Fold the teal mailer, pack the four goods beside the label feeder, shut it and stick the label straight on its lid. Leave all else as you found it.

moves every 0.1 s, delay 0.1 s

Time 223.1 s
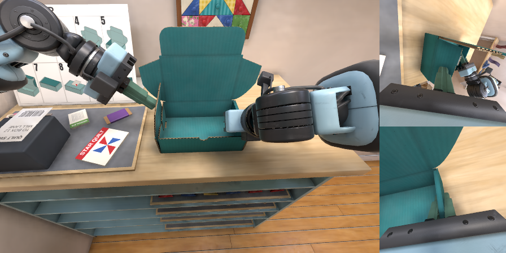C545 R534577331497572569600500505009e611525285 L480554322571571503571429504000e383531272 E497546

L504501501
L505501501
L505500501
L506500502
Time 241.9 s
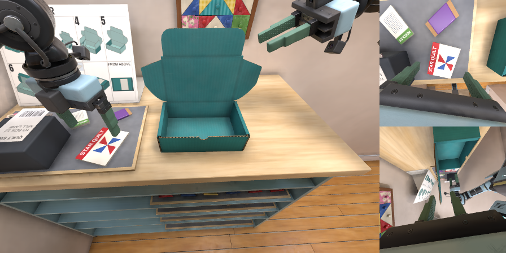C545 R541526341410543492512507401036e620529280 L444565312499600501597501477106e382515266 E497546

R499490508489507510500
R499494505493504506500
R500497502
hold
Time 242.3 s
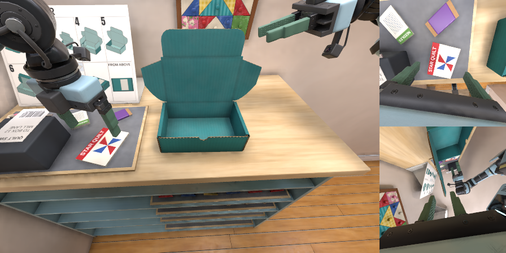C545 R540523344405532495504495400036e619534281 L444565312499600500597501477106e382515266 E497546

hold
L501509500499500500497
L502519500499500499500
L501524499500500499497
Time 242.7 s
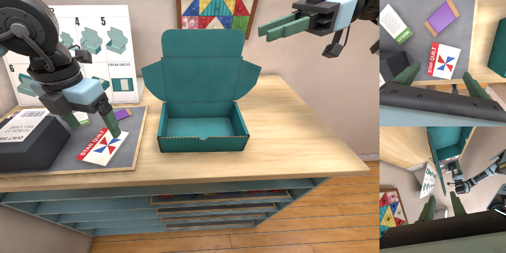C545 R540523344405532495504495400036e619534281 L444568312499600500597501477103e382516267 E497546

L500523498
L500522497
L500520498
L500512499
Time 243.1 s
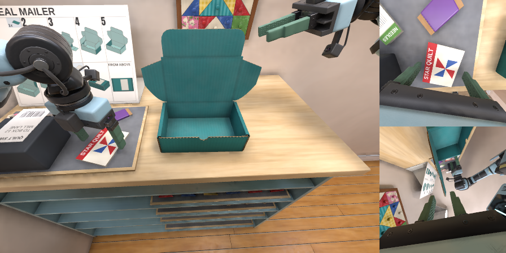C545 R540523344405532495504495400036e619534281 L444578311500600500597500477100e381521267 E497546

L500504500
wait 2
L500500500
hold
L500500501
hold
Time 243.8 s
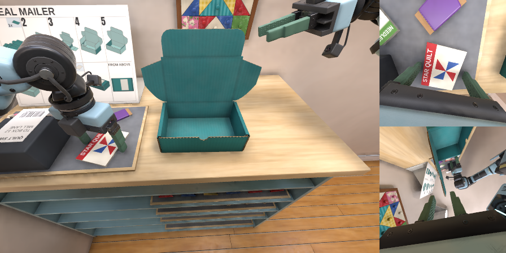C545 R540523344405532495504495400036e619534281 L444580311500600500597500477100e380522267 E497546

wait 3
L500501500
L500502500
L500502500
L500502500
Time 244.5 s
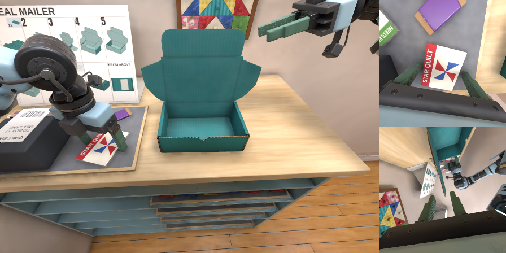C545 R540523344405532495504495400036e619534281 L444580311500600500597500477100e381523268 E497546

hold
L500502501
L500502501
L500500500
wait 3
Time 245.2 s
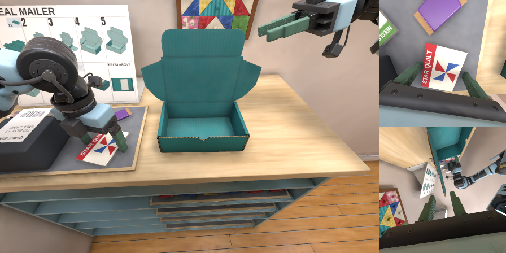C545 R540523344405532495504495400036e619534281 L444581311500600500597500477100e381523268 E497546

hold
hold
L498500501499501500496
L497501501
L498501501500500499500
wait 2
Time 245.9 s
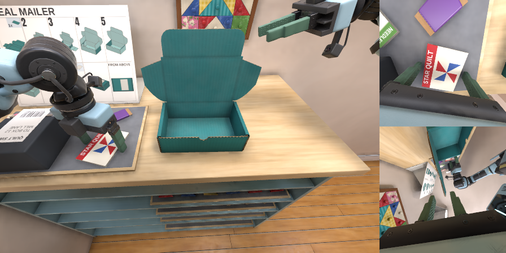C545 R540523344405532495504495400036e619534281 L443581312500600500597500477100e380523267 E497546

L500501500500500500496
hold
L500501500500500500496
hold
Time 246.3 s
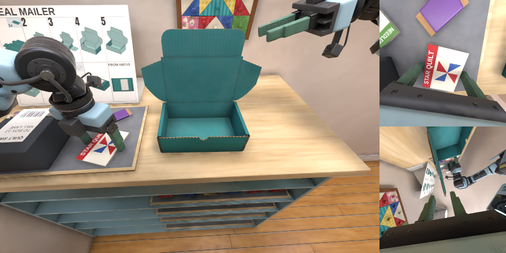C545 R540523344405532495504495400036e619534281 L443581312500600500597500477092e380523267 E497546

L501501500500500500496
hold
L500501500499500499496
hold
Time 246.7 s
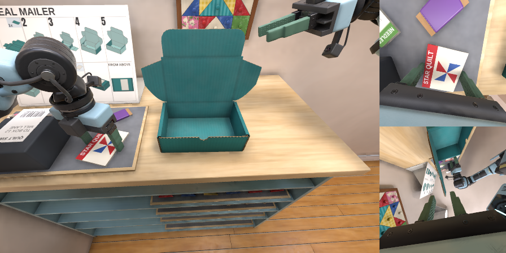C545 R540523344405532495504495400036e619534281 L443581312500600500597500477085e380523267 E497546

hold
L501501500500500500500
L501501500500500500506
hold
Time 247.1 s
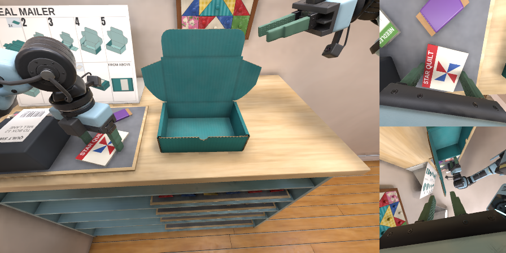C545 R540523344405532495504495400036e619534281 L443581312500600500597500477084e380523267 E497546

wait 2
L500499500
L500496500
L500494500
L501493501
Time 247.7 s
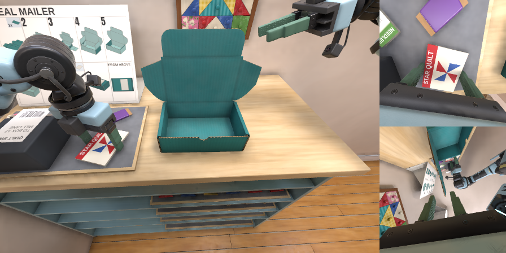C545 R540523344405532495504495400036e619534281 L443580312500600500597499477084e380523267 E497546

L500494501
L500493500
L501490500
L503486501500499500500
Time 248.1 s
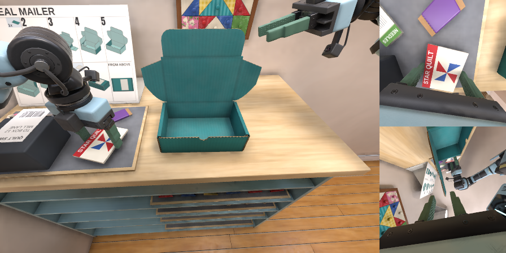C545 R540523344405532495504495400036e619534281 L444577312500600500597499477084e380522267 E497546

L504484501
L504483500500499500500
L503484500
L505485501500499500500
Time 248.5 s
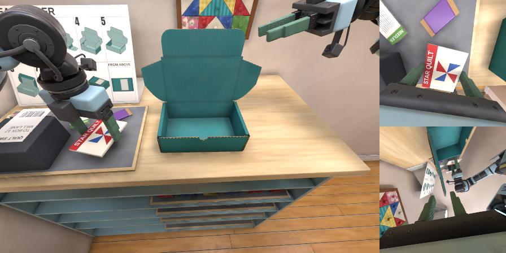C545 R540523344405532495504495400036e619534281 L445570312500600500598499478084e382519268 E497546

L513487505500498500500e512489507
L522490509500497500500
L526491511500497500500
L526492511500497500500
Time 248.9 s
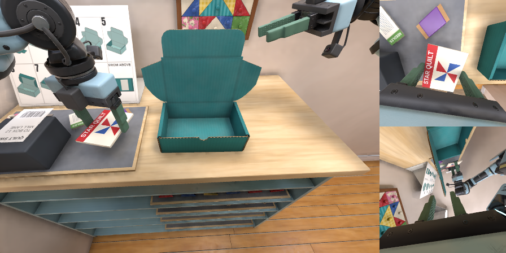C545 R540523344405532495504495400036e619534281 L452565315500600499598499482084e387516271 E497546

L525491511500497500500
L526491510500496500500
L531493508501496500500e526491512
L535496505501496500500
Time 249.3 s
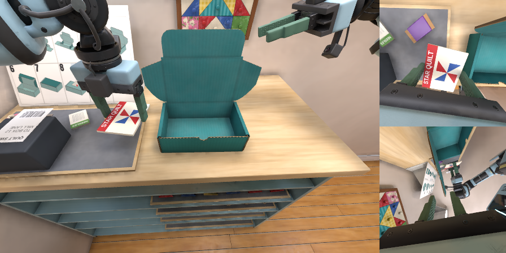C545 R540523344405532495504495400036e619534281 L463561319500600499599500487084e397513277 E497546

L536498504500496500500
L536499503500496499500
L536499503500496499500
L536498502500496500500e531494508
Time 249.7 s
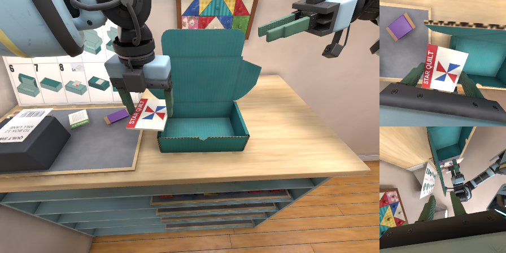C545 R540523344405532495504495400036e619534281 L479560321501600500600499493084e410511283 E497546

L536498503500496500500
L535498504501497500500
L533500504501497500500
L531502505500497500500
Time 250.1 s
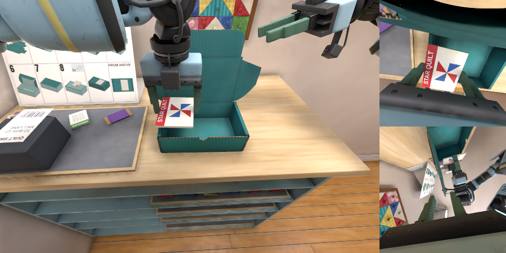C545 R540523344405532495504495400036e619534281 L494559322500600500600500498084e424509287 E497546

L530504505500498499500
L530505504500498499500
L531504504501498500500
L530504504501498500500
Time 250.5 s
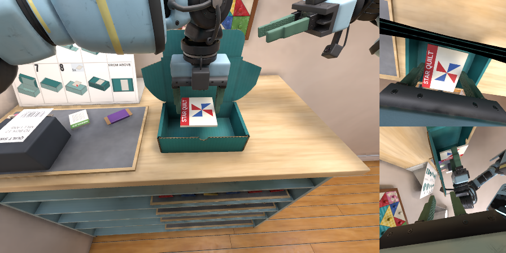C545 R540523344405532495504495400036e619534281 L507561324501600499600499502084e437511289 E497546

L521505503e523501499
L512506502500499500500
L506507501
L505507500
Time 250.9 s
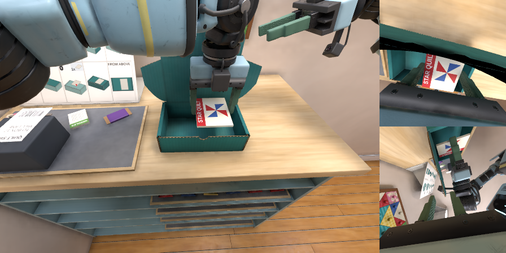C545 R540522344405532495504495400036e619534281 L515563325500600500600500504084e447511288 E497546

L503505500
hold
hold
hold
L500510500
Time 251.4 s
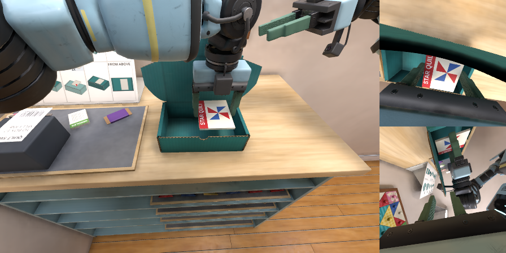C545 R540522344405532495504495400036e619534281 L516564326500600500600500504084e449512289 E497546

L500520500
L500523500
L500521500
L500519500
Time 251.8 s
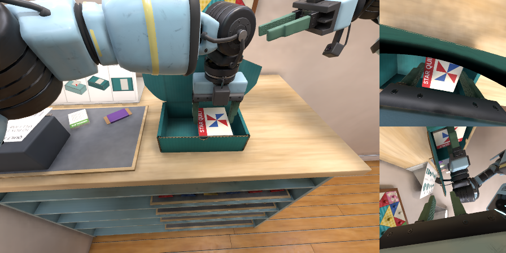C545 R540522344405532495504495400036e619534281 L517572325500600500600500504084e448516290 E497546

L500516501
L500513500
L501511500
L500507500
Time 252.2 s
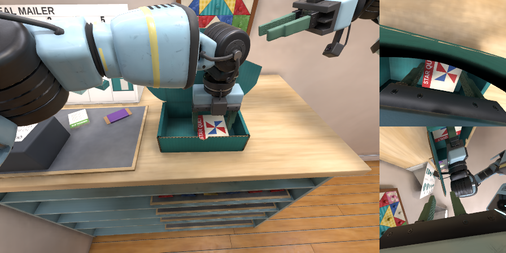C545 R540522344405532495504495400036e619534281 L517579326500600500600500504084e448519291 E497546

hold
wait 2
L500501500
hold
L500502499
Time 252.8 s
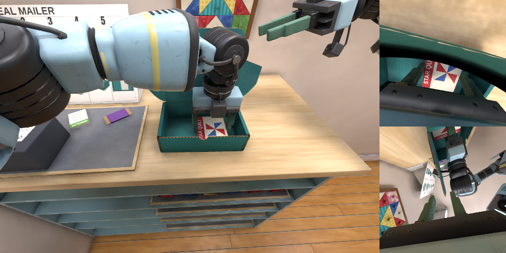C545 R540522344405532495504495400036e619534281 L517580326500600500600500504084e447520291 E497546

L500502499
L500502500
L501502500
hold
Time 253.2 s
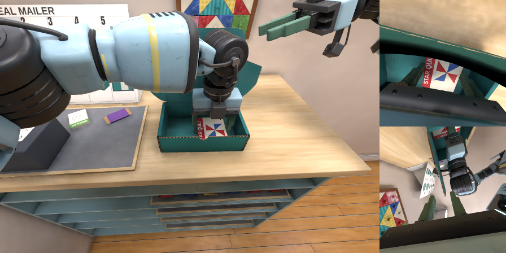C545 R540522344405532495504495400036e619534281 L516581325500600500600500504084e447521291 E497546

L501501500
L500502500
hold
L500500500
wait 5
L500500500500500500514
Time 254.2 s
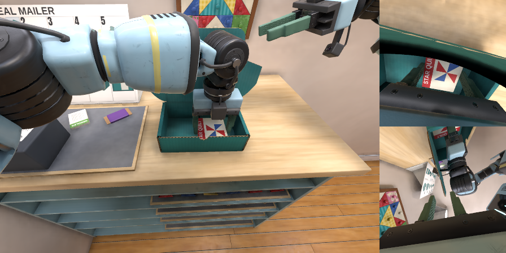C545 R540522344405532495504495400036e619534281 L517581325500600500600500504084e448521291 E497546

L500500500500500500508
hold
hold
hold
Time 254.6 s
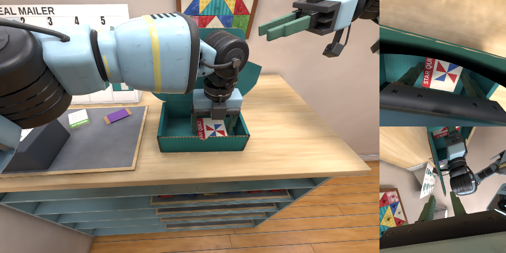C545 R540522344405532495504495400036e619534281 L517581325500600500600500504092e448521291 E497546

hold
L500497500
L500490499
L499485500
L499484501
L499482501
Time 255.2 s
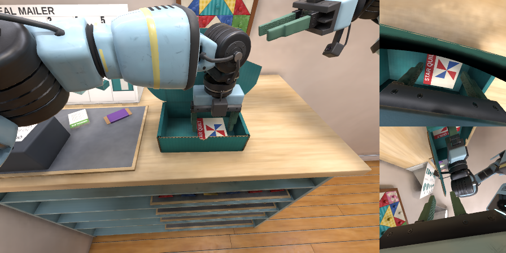C545 R540522344405532495504495400036e619534281 L517578325500600500600500504092e447519291 E497546

L499478499
L499476498
L499476498
L498481499
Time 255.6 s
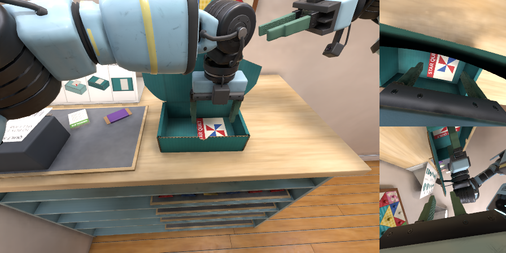C545 R540522344405532495504495400036e619534281 L516569325500600500600500504092e447515290 E497546

L499491500
hold
hold
hold
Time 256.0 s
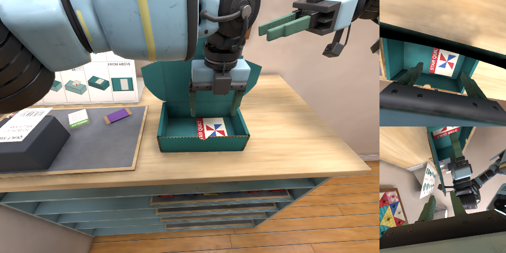C545 R540522344405532495504495400036e619534281 L516564325500600500600500504092e447513289 E497546

L485496498500500500496
L471492496
L464490495500500500496
L465491495500500500496e466491496
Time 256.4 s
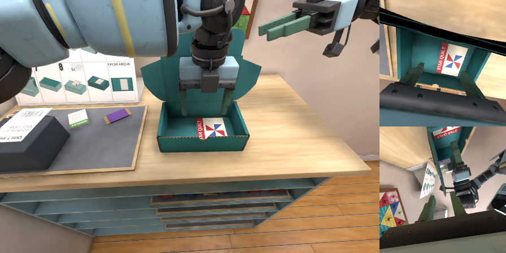C545 R540522344405532495504495400036e619534281 L508562324500600500600500504087e441512289 E497546

L464494497500498500500
L461498498500496500496
L458500498499495501500
L457499498499495501496
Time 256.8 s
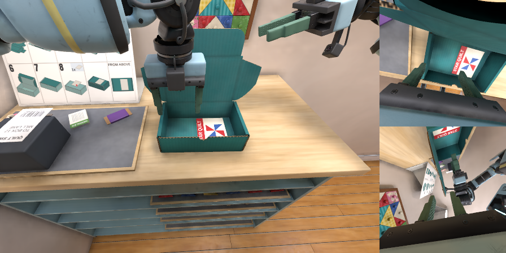C545 R540523344405532495504495400036e619534281 L492560322501600501600499508080e425509287 E497546

L458498498500496500500e464498488
L459498498500496500496
L462498501500494500500
L464499505500493500496
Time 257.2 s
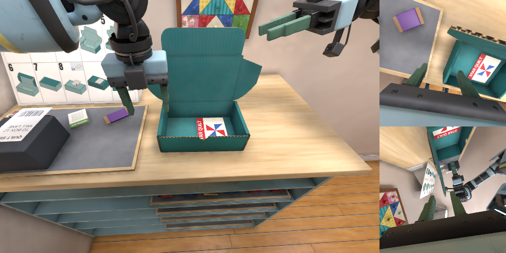C545 R540522344405532495504495400036e619534281 L474559321500600500599499515072e409509282 E497546

L465500505499493501500
L465499505499493501496e479500489
L465499505500493500500
L465499505500493500500
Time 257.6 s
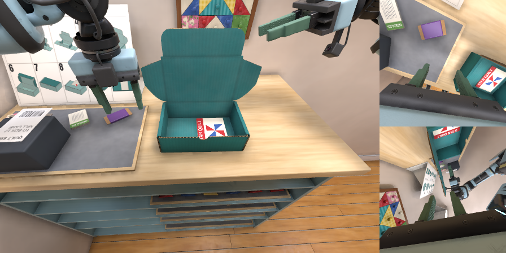C545 R540523344405532495504495400036e619534281 L458559324500600500597500525064e399511277 E497546

L464501504500493500500
L465500505500493500500
L467502509500493500500
L470503515500493501500e493502495
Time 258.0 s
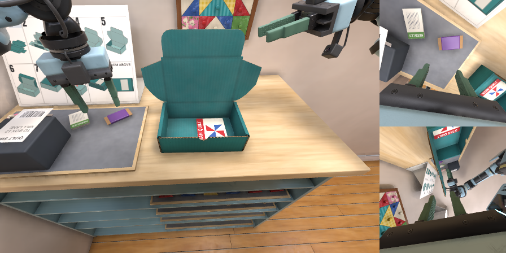C545 R540523344405532495504495400036e619534281 L443559326501600500594499535064e390513272 E497546

L471504518500493501500
L471504518500494500500
L471505517500494500500
L471504516500493500500
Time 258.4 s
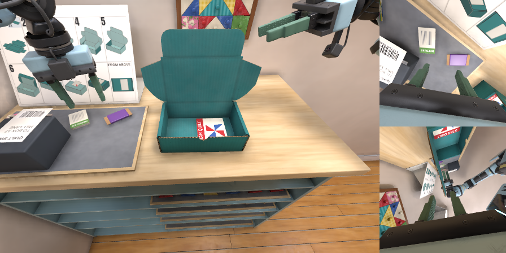C545 R540523344405532495504495400036e619534281 L430561333500600500590500544064e387515270 E497546

L471504516500493501500
L472504515501494501500
L483503510501496500500
hold
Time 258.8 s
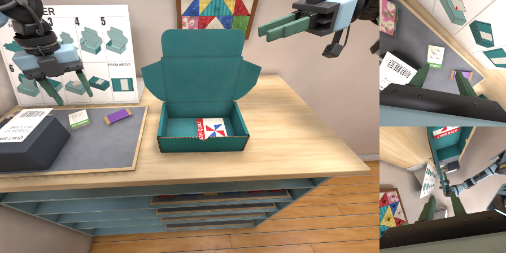C545 R540523344405532495504495400036e619534281 L418562340500600500585500552064e386517270 E497546

L500499500
hold
hold
hold
L495505501500499500500
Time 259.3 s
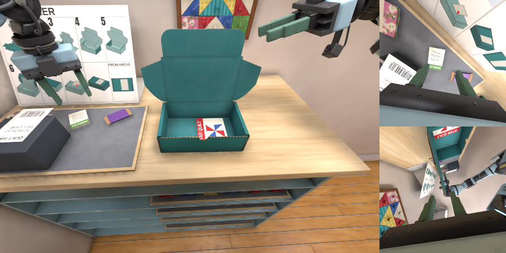C545 R540523344405532495504495400036e619534281 L418562340500600500585500553064e385518270 E497546

L490509502499497500500
L488512502499497500500
L489512502500498500500
L491512500500498500500
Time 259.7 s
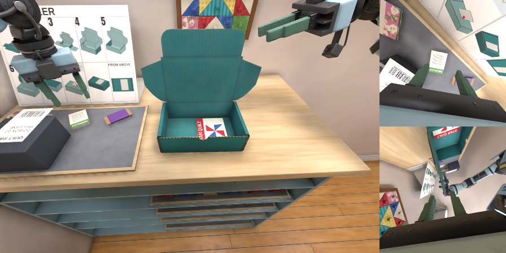C545 R540523344405532495504495400036e619534281 L415566340500600500583500555064e385519270 E497546

L494512499e497502498
L496514500500499500500
L496514500500499500503
L498513500
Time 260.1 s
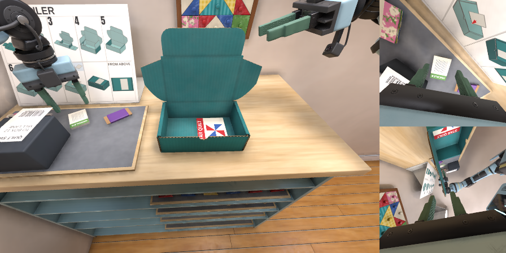C545 R540522344405532495504495400036e619534281 L412571340500600500582500557064e383520269 E497546

L499513499500500500496
L500513499
L500512500
L500509500
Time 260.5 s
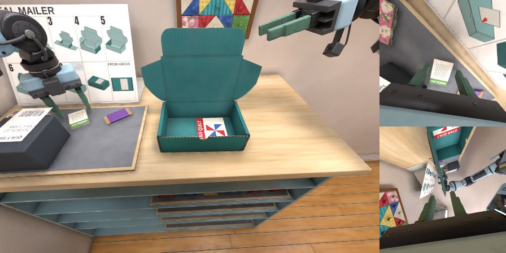C545 R540522344405532495504495400036e619534281 L411576340500600500582500558063e382523269 E497546

L500506500
L500505500
L500504501500500500503
hold
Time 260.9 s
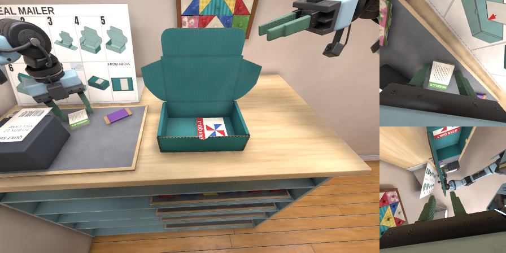C545 R540522344405532495504495400036e619534281 L411579340500600500582500558063e382524269 E497546

L500501500500500500497
hold
hold
L500500500
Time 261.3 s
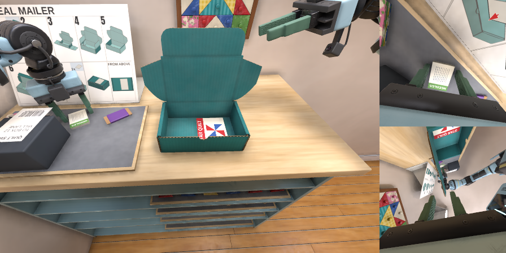C545 R540522344405532495504495400036e619534281 L411580340500600500582500558062e382525269 E497546

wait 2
L500500500500500500496
hold
L500500500500500500496
hold
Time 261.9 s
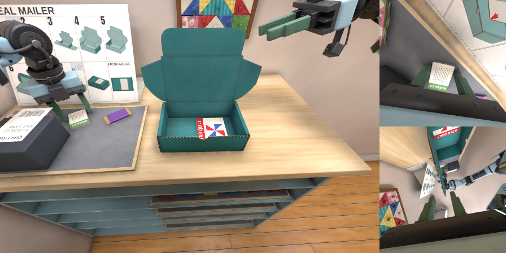C545 R540522344405532495504495400036e619534281 L411580340500600500582500558058e382525269 E497546

L500500500500500500496
hold
L500500500500500500496
hold
L500500500500500500496
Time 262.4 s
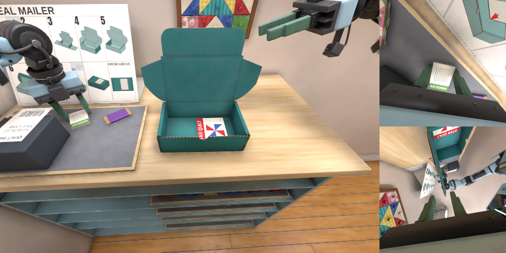C545 R540522344405532495504495400036e619534281 L411580340500600500582500558049e382525269 E497546

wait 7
L501497501
L503493501
L504492502
L504492501
L506488501
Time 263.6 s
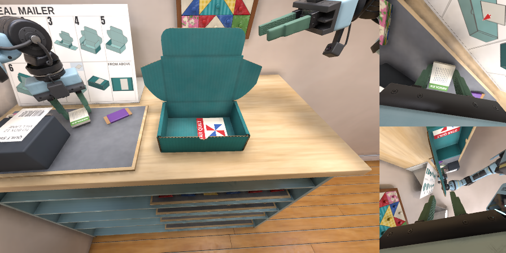C545 R540522344405532495504495400036e619534281 L412578341500600500582500558049e382524270 E497546

L509483501500501500500
L511482501
L512482501500501501500
L515485496500503500500
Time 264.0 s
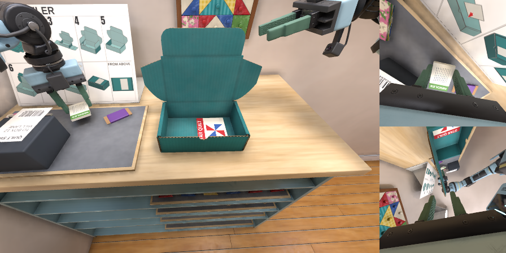C545 R540522344405532495504495400036e619534281 L416572341500600500582500557049e384521271 E497546

L518487490500505500500e502490498
L520487486500506500500
L520486485500506500500
L520487485500506500500
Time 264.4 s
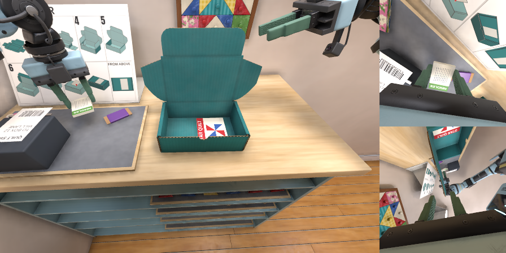C545 R540522344405532495504495400036e619534281 L423565338500600500586500552049e386517271 E497546

L521488486499506500500
L527491486499508500500
L532495485500509500500
L534497485500509499500e509493504
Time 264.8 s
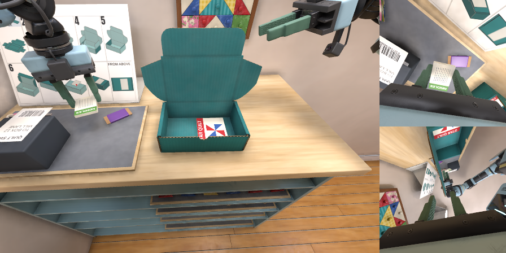C545 R540522344405532495504495400036e619534281 L433560332499600500590501543049e387514271 E497546

L535497485500509499500
L536497486500509500500
L537496487500509500500
L537498491499508500500
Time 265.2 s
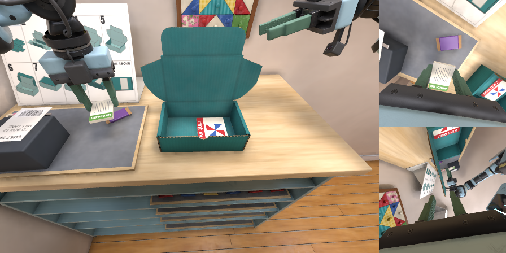C545 R540522344405532495504495400036e619534281 L448559325499600500595500530049e392511273 E497546

L538500496500508500500e524494513
L539502499500507500500
L540502499500507499500
L539502499500507499500
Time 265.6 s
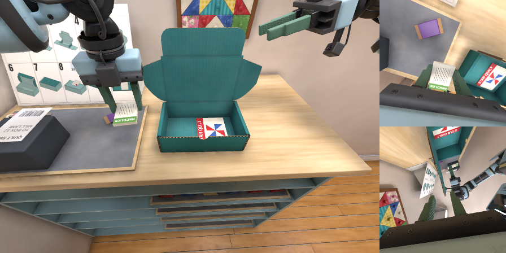C545 R540522344405532495504495400036e619534281 L464559323499600500598501519049e402510279 E497546

L537502499500507500500
L532503500500505500500e526497509
L527504502500503500500
L524504503500502499500
